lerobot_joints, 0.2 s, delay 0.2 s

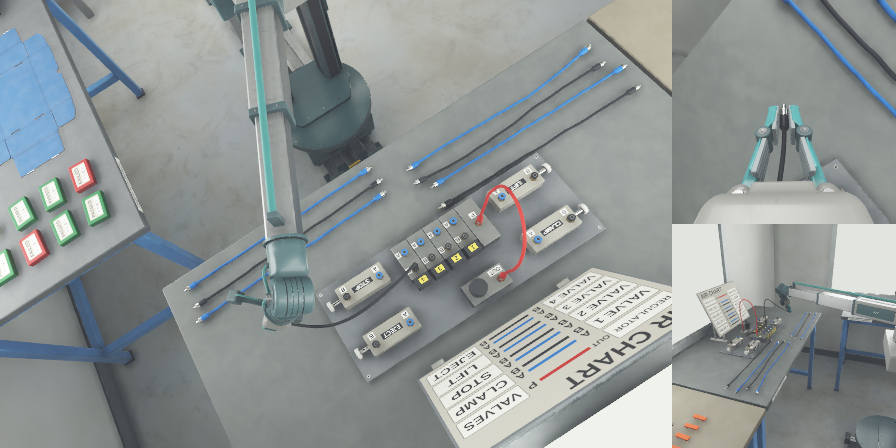R joints 23 90 242 242 -28 -89 -72, 879 -468 67, -17 -43 -89, -78 61 -15, 12. Torso joints 630. Base. Camera 1158 -243 1066, -36 1 -93, 51 84 -19
{"j1.pos": 23.1, "j2.pos": 89.9, "j3.pos": 241.6, "j4.pos": 241.6, "j5.pos": -27.7, "j6.pos": -89.2, "j7.pos": -72.5, "grip.pos": 12, "t1.pos": 630.0, "forward.pos": 0.0, "left.pos": 0.0, "turn_left.pos": 0.0}

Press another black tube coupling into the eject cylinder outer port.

{"j1.pos": 23.0, "j2.pos": 91.0, "j3.pos": 240.3, "j4.pos": 240.3, "j5.pos": -19.2, "j6.pos": -87.5, "j7.pos": -67.0, "grip.pos": 0, "t1.pos": 630.0, "forward.pos": 0.1, "left.pos": 0.0, "turn_left.pos": 0.0}
